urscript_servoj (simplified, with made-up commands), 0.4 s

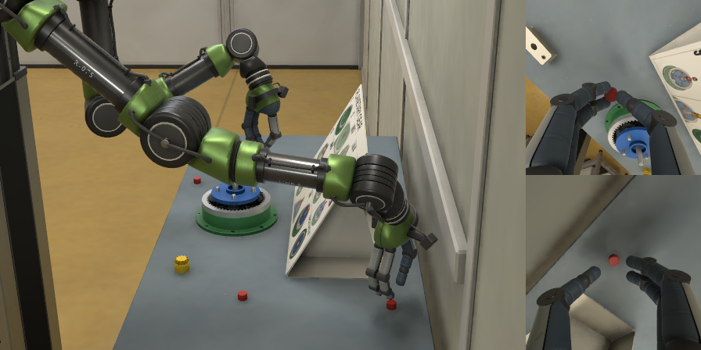R joints 3 43 41 38 -68 109, 743 -197 51, 0 0 -100, -53 -85 0, 34, tips 0 -26 145, 12 25 146, -12 25 147. L joints 21 -7 125 29 -96 132, 420 303 113, -6 5 -100, 81 -58 -7, 6, tips 0 12 145, 12 -12 147, -12 -11 146. Torso joints 668. Base. Camera 748 -1570 852, -16 91 -39, 99 16 -2
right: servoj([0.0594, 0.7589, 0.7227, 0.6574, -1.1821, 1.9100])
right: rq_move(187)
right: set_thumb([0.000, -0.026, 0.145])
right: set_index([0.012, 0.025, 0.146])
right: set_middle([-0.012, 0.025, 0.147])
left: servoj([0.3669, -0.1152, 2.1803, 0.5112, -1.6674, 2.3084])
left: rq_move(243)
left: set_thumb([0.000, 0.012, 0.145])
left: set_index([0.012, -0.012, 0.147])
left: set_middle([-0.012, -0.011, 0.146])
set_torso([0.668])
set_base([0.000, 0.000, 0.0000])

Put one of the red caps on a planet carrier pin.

right: servoj([0.0595, 0.7598, 0.7208, 0.6581, -1.1813, 1.9092])
right: rq_move(186)
left: servoj([0.1259, -0.2088, 2.2713, 0.3752, -1.5670, 2.5421])
left: rq_move(255)
left: set_thumb([0.000, 0.001, 0.141])
left: set_index([0.012, 0.000, 0.142])
left: set_middle([-0.012, -0.002, 0.143])
set_base([0.000, 0.000, 0.0001])
